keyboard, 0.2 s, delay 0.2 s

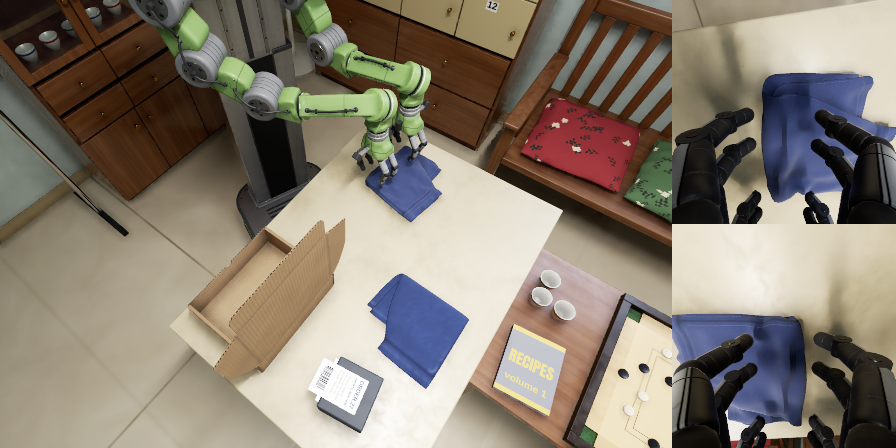R 102 936 748, 4 100 -4, -68 6 73, 63, tips 18 -40 147, 18 39 147, -18 39 147, -18 -39 147. L 197 936 838, 4 100 -5, 68 -6 -73, 63, tips 19 39 147, 18 -39 147, -18 -39 147, -18 39 147. Base. Camera 995, -2 86 51, 100 2 0

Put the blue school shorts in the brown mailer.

R> f11 l1 x1 L> d1 f11
